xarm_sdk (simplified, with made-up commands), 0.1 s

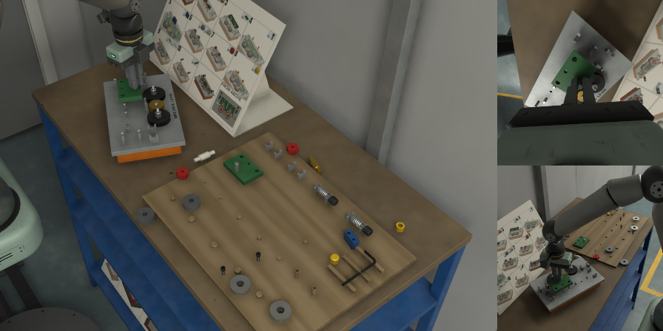R 485 95 105, -1 0 -100, 96 28 -1, 9. Base. Camera -37 -1047 1040, 43 56 -71, 80 -60 0
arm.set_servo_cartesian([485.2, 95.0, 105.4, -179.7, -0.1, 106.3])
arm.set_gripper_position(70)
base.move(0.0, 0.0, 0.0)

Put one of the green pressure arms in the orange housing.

arm.set_servo_cartesian([484.1, 97.1, 102.3, -179.7, -0.1, 108.2])
arm.set_gripper_position(2)
